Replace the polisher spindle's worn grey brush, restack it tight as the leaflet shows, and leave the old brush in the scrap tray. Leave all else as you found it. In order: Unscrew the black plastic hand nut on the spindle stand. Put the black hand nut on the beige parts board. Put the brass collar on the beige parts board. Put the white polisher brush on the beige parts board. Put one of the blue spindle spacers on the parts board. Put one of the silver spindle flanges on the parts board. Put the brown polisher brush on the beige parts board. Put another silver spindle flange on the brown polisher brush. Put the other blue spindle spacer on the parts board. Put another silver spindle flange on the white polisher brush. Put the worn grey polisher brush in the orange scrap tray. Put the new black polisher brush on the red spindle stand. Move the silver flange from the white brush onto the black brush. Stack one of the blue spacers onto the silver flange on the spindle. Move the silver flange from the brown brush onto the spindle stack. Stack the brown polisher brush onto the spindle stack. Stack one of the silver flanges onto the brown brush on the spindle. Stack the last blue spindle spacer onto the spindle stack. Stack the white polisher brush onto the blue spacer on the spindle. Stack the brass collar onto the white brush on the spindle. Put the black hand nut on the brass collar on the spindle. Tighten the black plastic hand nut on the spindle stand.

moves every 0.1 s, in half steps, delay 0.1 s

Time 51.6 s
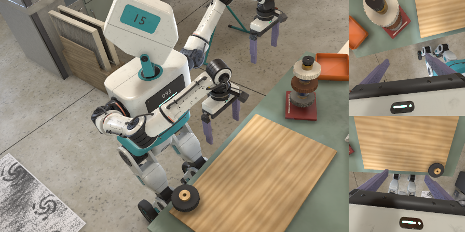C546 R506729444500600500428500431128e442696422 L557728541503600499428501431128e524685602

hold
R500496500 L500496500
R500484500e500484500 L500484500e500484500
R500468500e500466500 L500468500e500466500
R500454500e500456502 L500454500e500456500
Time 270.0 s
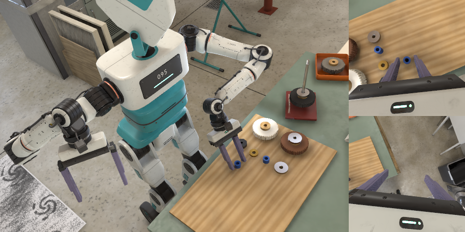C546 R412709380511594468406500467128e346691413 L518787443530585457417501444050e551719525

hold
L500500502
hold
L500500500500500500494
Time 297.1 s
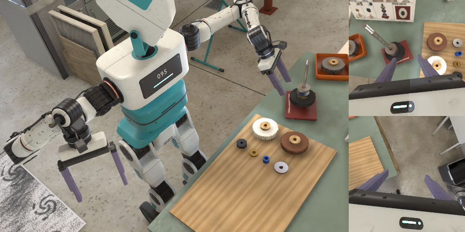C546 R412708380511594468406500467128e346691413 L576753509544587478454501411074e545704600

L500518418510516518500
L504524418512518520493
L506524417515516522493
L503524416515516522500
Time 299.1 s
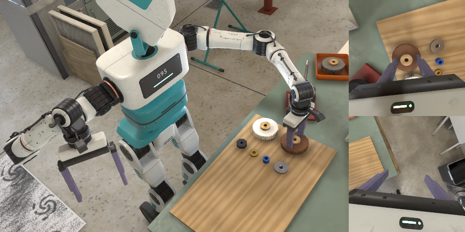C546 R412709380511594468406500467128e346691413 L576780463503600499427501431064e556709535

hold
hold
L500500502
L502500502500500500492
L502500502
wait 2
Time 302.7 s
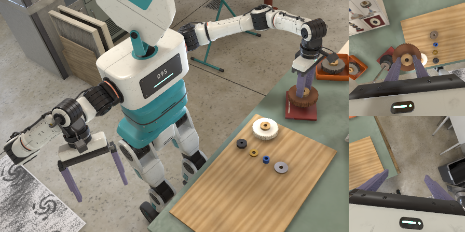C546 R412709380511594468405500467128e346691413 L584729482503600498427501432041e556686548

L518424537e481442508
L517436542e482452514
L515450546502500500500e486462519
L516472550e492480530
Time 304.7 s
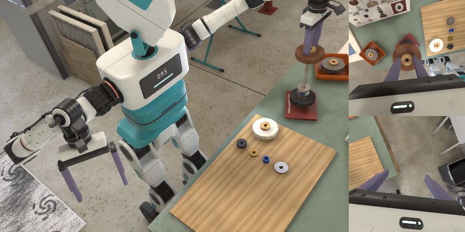C546 R412709380511594468406500467128e346691413 L597714519503600499427501431041e551675570

L498500498
L497502496
L498506498
L498508500
L498508500
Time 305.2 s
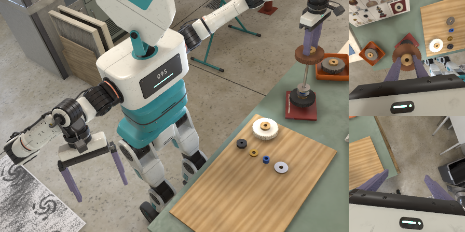C546 R412709380511594468406500467128e346691413 L597714519503600499427501431041e552675571

L500508500
L500508500
L500508500
L500506500
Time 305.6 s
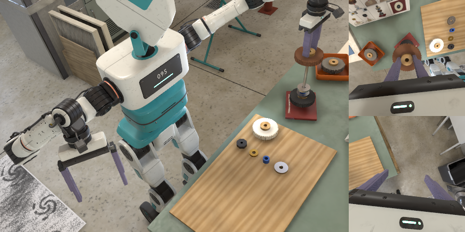C546 R412709380511594468406500467128e346691413 L597716519503600499427501431041e552676572

L500504498
L500502498
L500500500
hold
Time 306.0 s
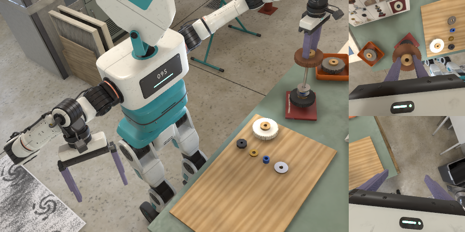C546 R412709380511594468406500467128e346691413 L597717519503600499427501431041e552677572

hold
L500502500
L500504500
L500508500
L500510500
L500510500
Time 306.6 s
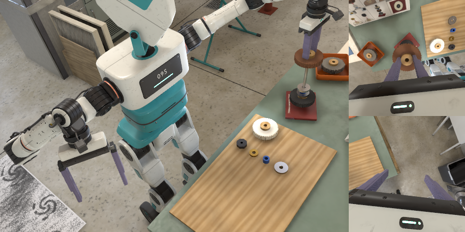C546 R412709380511594468406500467128e346691413 L597719519503600499427501431041e552677572

L498512500
L498514500e497500507
L500516500
L500516500
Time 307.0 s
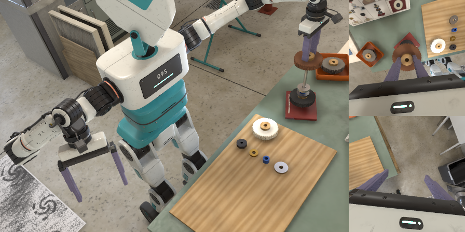C546 R412709380511594468406500467128e346691413 L597722519503600499427501431041e552678574

L500522500
L502526500
L502528500
L502528500
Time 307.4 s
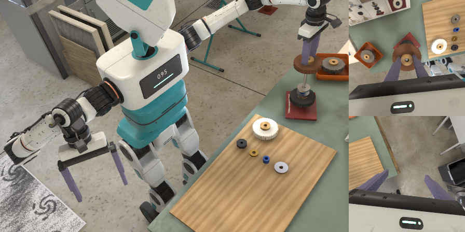C546 R412708380511594468406500467128e346691413 L597726519503600499427501431041e552680575

L500528500
L500530500
L500530502
L498528502
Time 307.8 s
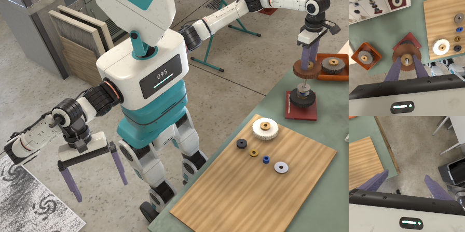C546 R412708380511594468406500467128e346691413 L597733519503600499427501431041e553683576

L498530500
L500532498
L502532498
L502532500
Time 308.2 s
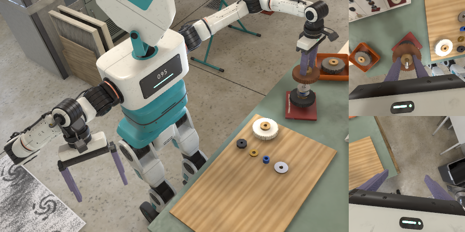C546 R412709380511594468406500467128e346691413 L597740519503600499427501431041e553686578

L500532500e499504506
L500530498
L500526498
L500522498
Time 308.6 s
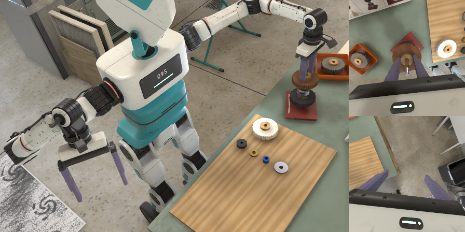C546 R412708380511594468406500467128e346691413 L597747519502600499427501431041e553687579

L502516498
L502512498
L500508500
L500506500
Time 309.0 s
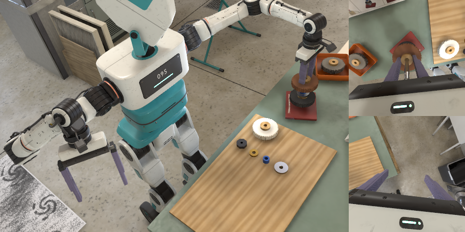C546 R412708380511594468406500467128e346691413 L597751519502600499427501431041e554689579

L500504500
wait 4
L500502500500500500514
hold
L498500502500500500523
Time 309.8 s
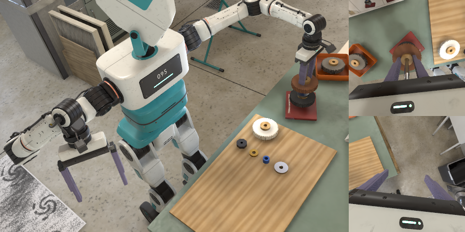C546 R412709380511594468406500467128e346691413 L597752519503600499427501431041e553689580

hold
hold
hold
hold
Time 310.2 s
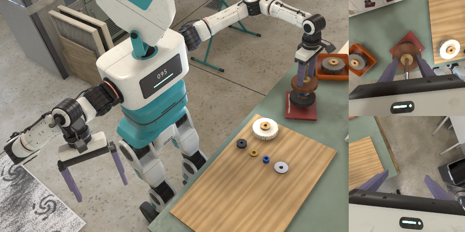C546 R412709380511594468406500467128e346691413 L597752519503600499427501431064e553689580

hold
L500496500
L502490500
L500476500
L498464500
L498450500
